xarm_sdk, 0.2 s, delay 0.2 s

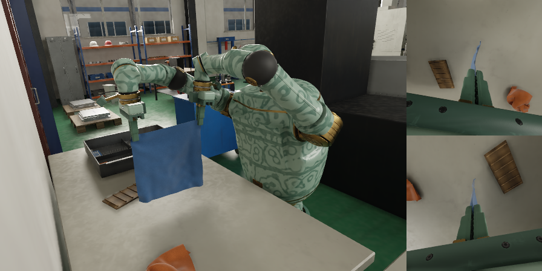R 617 -96 291, 0 -6 -100, 0 -100 6, 2. L 364 -97 292, 14 -5 -99, 1 100 -5, 2. Base. Camera 849 753 570, -48 -82 -32, -85 52 -7
right.set_servo_cartesian([616.9, -96.0, 291.1, 176.8, -0.2, 0.0])
right.set_gripper_position(15)
left.set_servo_cartesian([364.0, -97.1, 291.9, -176.9, 8.1, 179.9])
left.set_gripper_position(15)
base.move(0.0, 0.0, 0.0)

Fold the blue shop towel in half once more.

right.set_servo_cartesian([617.0, -96.0, 291.1, 176.8, -0.2, 0.0])
right.set_gripper_position(0)
left.set_servo_cartesian([363.9, -97.1, 291.9, -176.9, 8.1, 180.0])
left.set_gripper_position(0)
base.move(-1.5, 0.0, 0.0)
